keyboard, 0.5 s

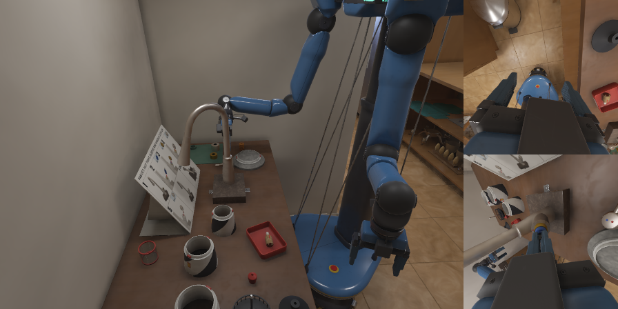R -47 619 1087, 2 71 -71, -2 71 71, 7. L 345 634 473, 0 100 0, -93 0 36, 94. Base. Camera 780, -2 51 86, 100 4 0

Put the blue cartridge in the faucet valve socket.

R> f5 s5 x7 B 0 0 -0.1
